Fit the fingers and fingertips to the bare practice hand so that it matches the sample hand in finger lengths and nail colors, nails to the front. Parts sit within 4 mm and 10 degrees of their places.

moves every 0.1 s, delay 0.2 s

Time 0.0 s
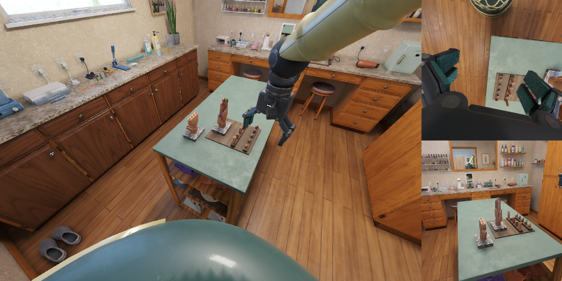C546 R542589343500600500424500564112e561459249

hold
B502500505
B507500519
B513500537
R499501503 B517501552
B520501561
B522501563
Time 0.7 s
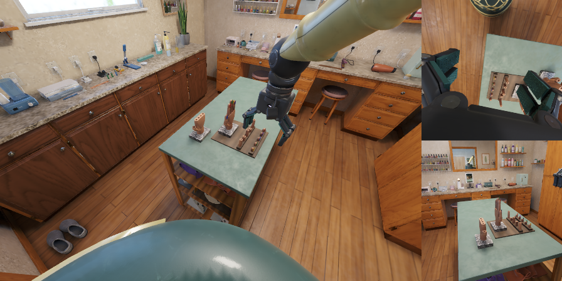C546 R542589344500600500423500564112e561459249

B521501559
B518501550
B513500535
B506500516
R501499497
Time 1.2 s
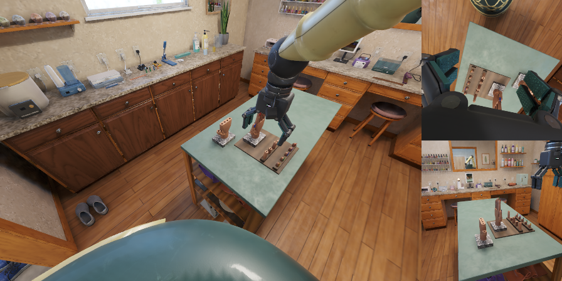C546 R542589344500600500423500564112e560459247

R501499497
hold
hold
hold
hold
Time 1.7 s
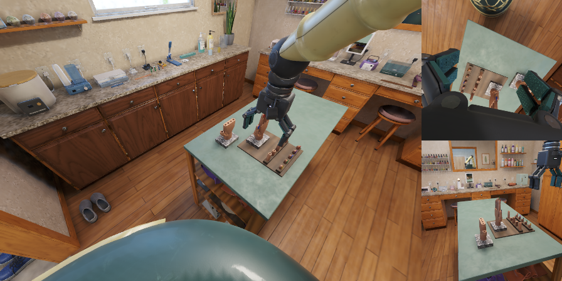C546 R542589343500600500423500564112e561459249

hold
hold
hold
R504499504500496500481
R509498509500491500461
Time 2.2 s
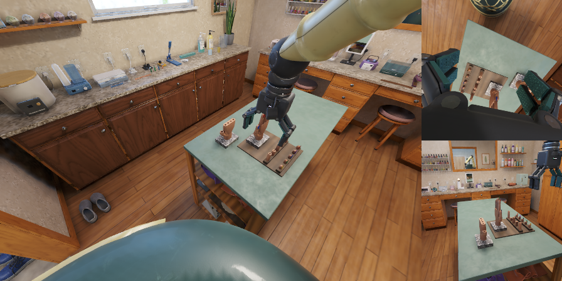C546 R542589343500600500423500564112e561459249

R514503514500485500500
R517509518500479500460
R520512521500472500480
R523512523500467500475
R523513522500464500500e545526520
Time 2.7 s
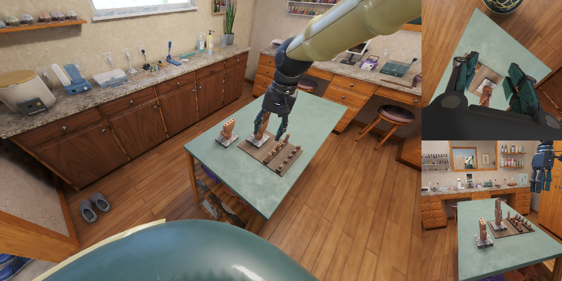C546 R549591350500600500409500542054e570463254

R522514521500463500500e545528518
R520515519501463500500e541528516
R519515518501462500500e538528514
R518515518501462500500e536530515
R518516519501462499500e533532515
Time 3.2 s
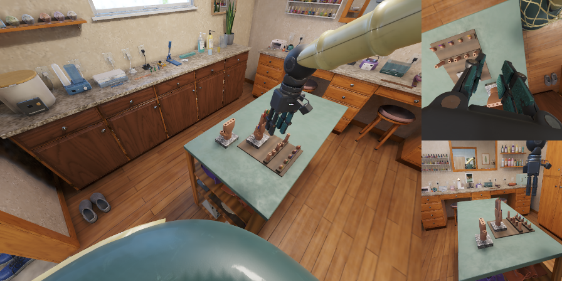C546 R562599362499600500405499468034e597480265

R518517520500462500500
R518517520500461500500
R518516519501461500500
R518516517501462500500
R518517518501462500500e523534512
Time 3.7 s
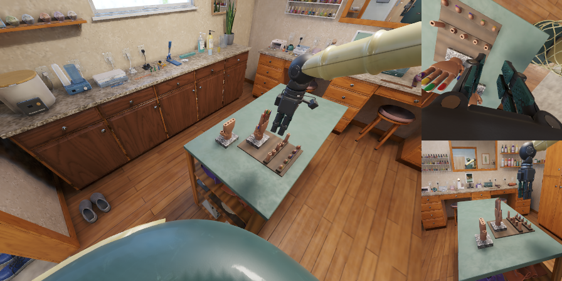C546 R571607372500600499444499417034e611495272

R520519519500462500500e522536512
R521519521500463500500e519536512
R521520521501464499500e516535511
R522521520501464499500
R523524520501466500500
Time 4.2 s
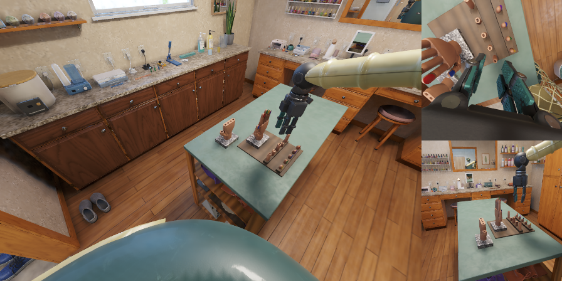C546 R582617382499600499511499401034e623513278

R522526520501470500500
R519527518500475500500
R514525515500482500500e505528510
R510523512501487500500
R506519507501493499500
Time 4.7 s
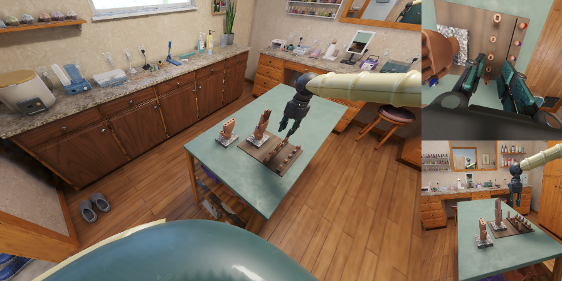C546 R593630392500600499562499421034e628531284

R501514503
R498507501
R499502500501500500500
hold
hold
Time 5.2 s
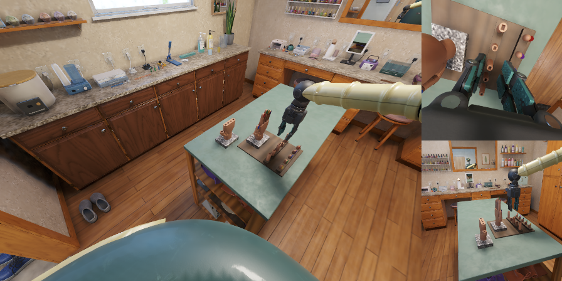C546 R595638395500600500569500427034e629538288

R501507502
R502516503
R503525503
R505530503500500500500e502520506
R504533502e502523507
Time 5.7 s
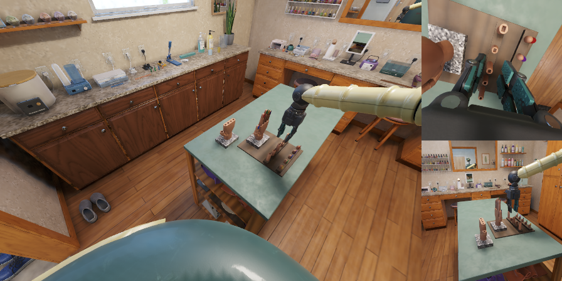C546 R596644396500600500569500427034e629542289

R503533501e500520507
R501527501e499516506
R500520501
R499514500
R499509499
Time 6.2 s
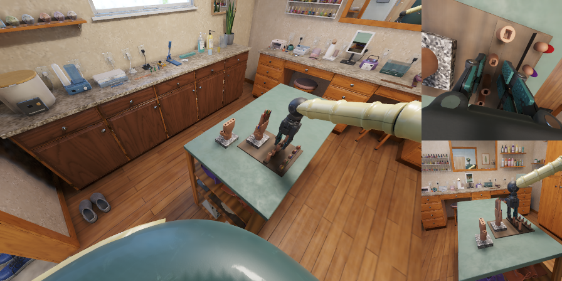C546 R597658397500600500569500427034e629550292

R499504500
hold
hold
R500500500500500500478
hold
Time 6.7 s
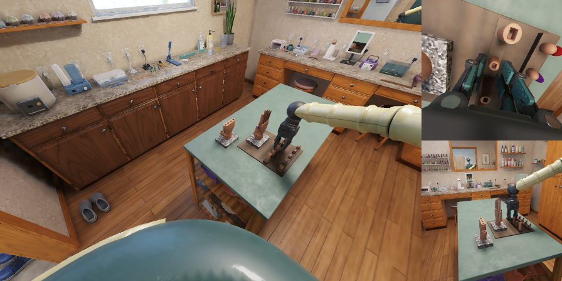C546 R597662397500600500569500427034e629553293

hold
hold
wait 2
R499492499500500500490
R499483499
R500471500
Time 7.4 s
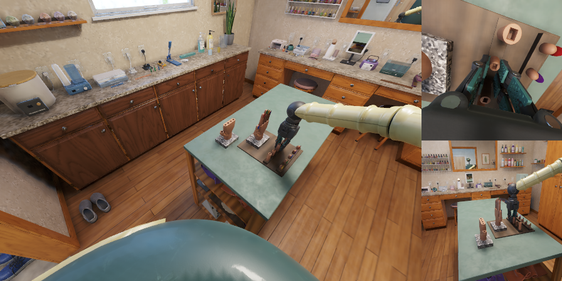C546 R597662397500600500569500427019e629553293

R500462501e501481493
R500451501e501477491
R500442501e500472489
R496436501e496469491
R490436502e492469493
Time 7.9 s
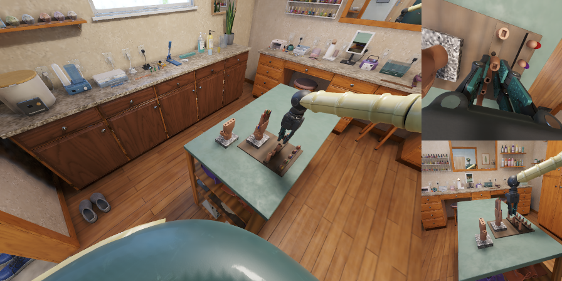C546 R597645397500600500569500427019e629543289

R479439503e487469497
R469444503e482471501
R457451504e477474506
R448461504e474479510
R440473505499499500500e469483515
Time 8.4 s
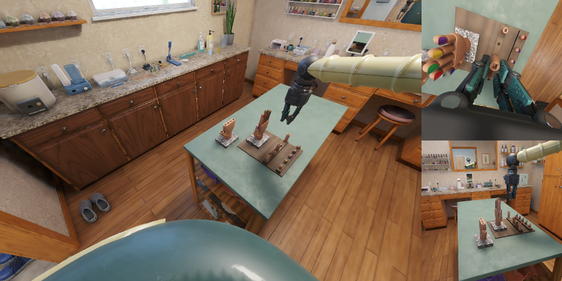C546 R589612398500600500569500427019e624526286

R435484506e466488518
R432497506e465494521
R432506505e465499522
R434514504e465503522
R437518505e465506522
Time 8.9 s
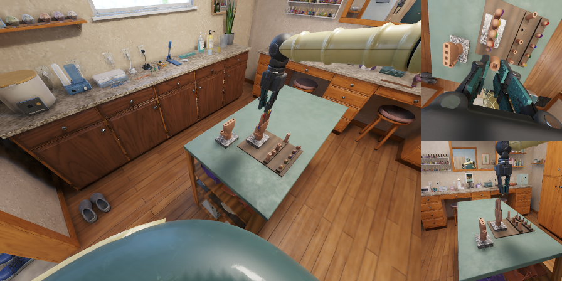C546 R554600401500600499569499428019e603518297

R441521505e465509522
R444525504e467512521
R451530503e470515520
R460532504e473516518
R475532502e483516513
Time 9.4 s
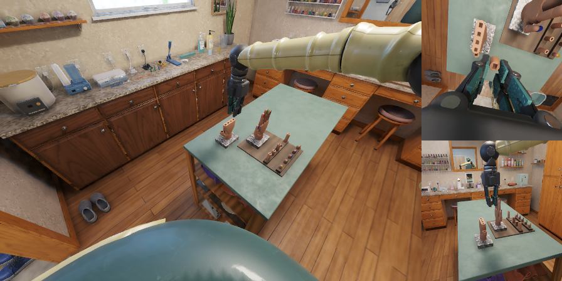C546 R524610403500600499569499428019e588522307

R487528501e492514509
R496520500e498511506
R500513499e501507503
R501507499
hold
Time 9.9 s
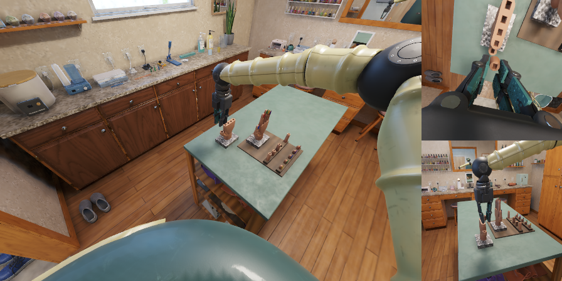C546 R511625405500600499569499428019e579530313

R500500500
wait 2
R500502502
R499506503500500499500
R499516503
R498523501
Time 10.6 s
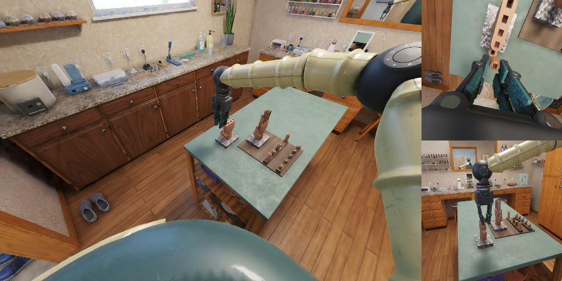C546 R511628405500600499569499428019e579532314

R498522500
R499515500
R500507499
hold
hold
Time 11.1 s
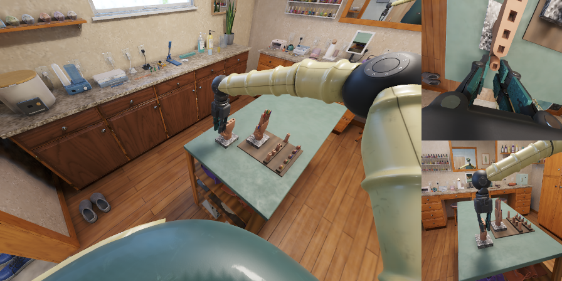C546 R511637406501600499569499428019e577536316

hold
R500500500
R500501500
R501503500
R500504500
R500505500
R500505500e501506502
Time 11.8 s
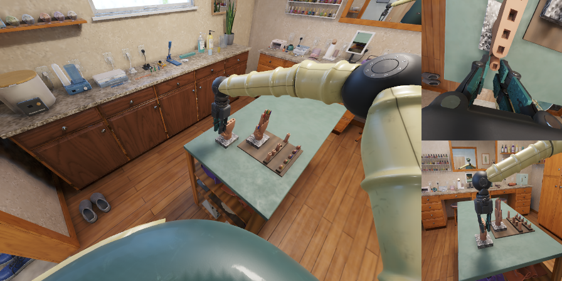C546 R511638406501600499569499428019e578536316

R500505500
R500507500
R501509500
R501511500
R501512500
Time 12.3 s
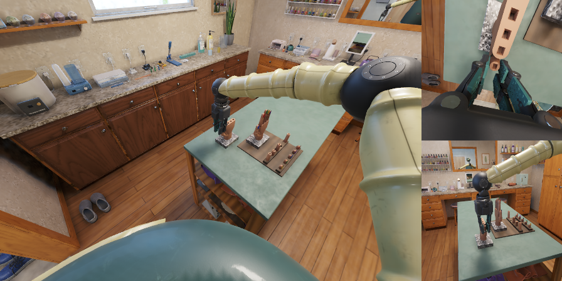C546 R511639406501600500569499428019e578537317

R500501501
hold
hold
R499501500
hold
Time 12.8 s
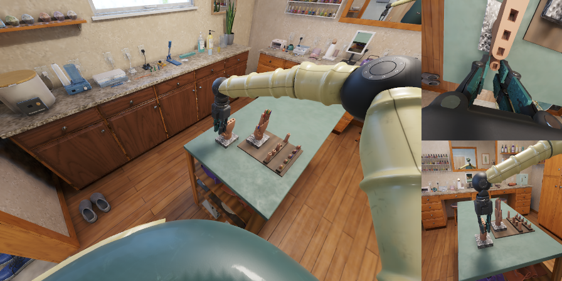C546 R511639406501600499569499428019e578537316

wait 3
R500501499
R500504499
R499506500
R499509500
R499511500
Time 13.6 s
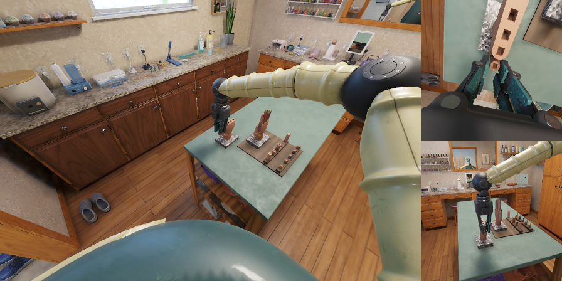C546 R511639406501600500569499428019e578537317

R499512500
hold
R500500500
hold
hold
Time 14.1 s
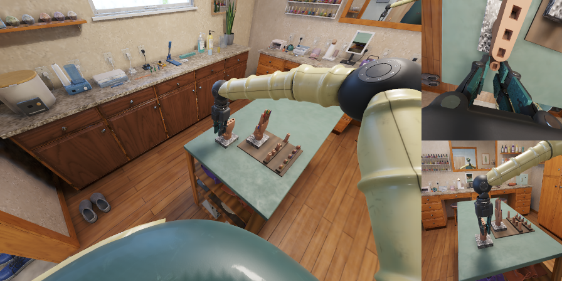C546 R511642406501600500569499428019e577538317

hold
hold
hold
R499492500
R498485501
R499486501
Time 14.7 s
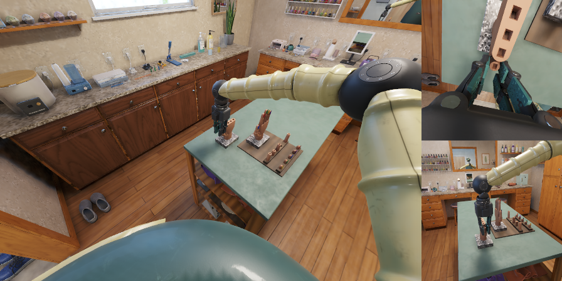C546 R511642406501600499569499428019e578538317

hold
hold
hold
hold
R499500499
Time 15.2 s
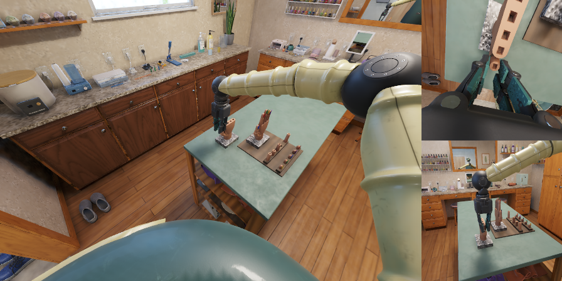C546 R511637406501600499569499428019e577536316

R500501499
R500503499
R500505499
R500506499
R500506499
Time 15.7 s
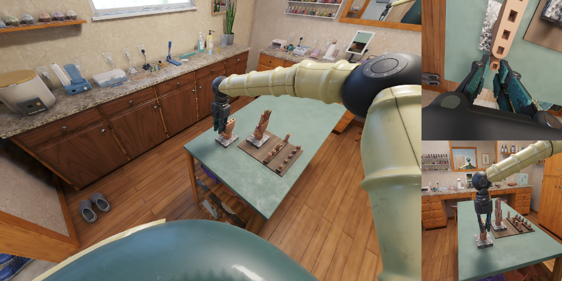C546 R511638406501600499569499428019e577536316

R500506499
R500508499
R500508499
R500506499
R500504499
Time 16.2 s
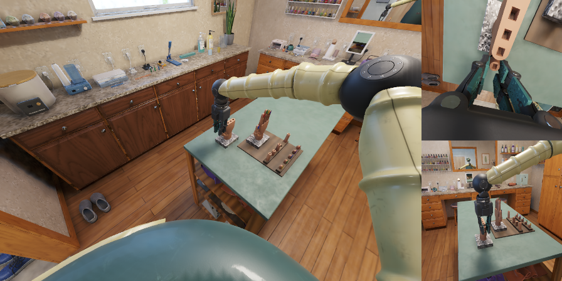C546 R511641406501600500569499428019e577537317

R500503499499500500500
hold
hold
R500502499499500500515
R500500499
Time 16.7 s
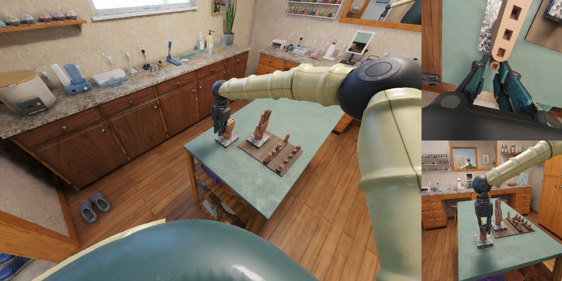C546 R511642406501600500569499428019e577538317

hold
R500499500500500500500
hold
hold
hold
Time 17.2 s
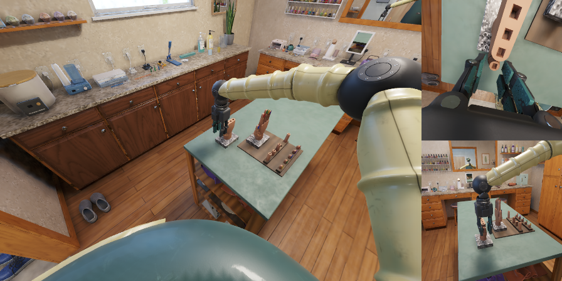C546 R511642405501600499569499428034e577538317

hold
R500489500
R501478500e504491496
R505467497e508484492
R511463495e512479488
R524465493e521478484
R536474490500500501500e530482482
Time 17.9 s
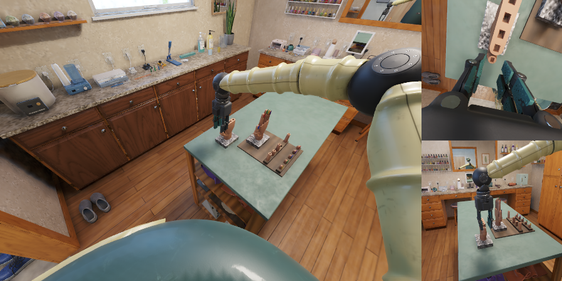C546 R513631405501600499569499428034e579534315

R549484485501500501500e541485477
R557493480501500501500e547488473
R561501477e550493471
R562509477500500501500e549498471
R562516480501500502500e547503472
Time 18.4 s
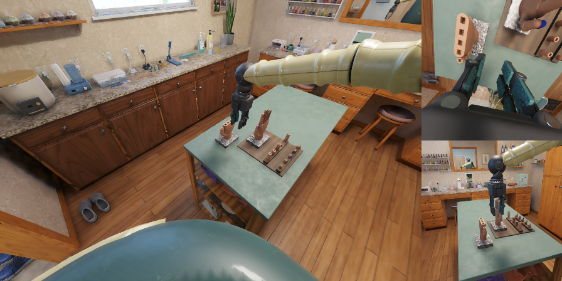C546 R539622396500600501569501428034e602523301

R562518482e545507472
R560519481501500501500e541509473
R557520481e538510473
R557524480501500501500e537513473
R558528480e535515473
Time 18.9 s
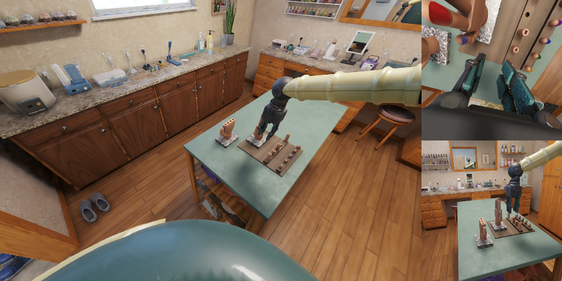C546 R569630386497600503569505428034e621525288

R554530482e531517476
R546529485500501500500
R535527489
R525524492501500500500
R514520496
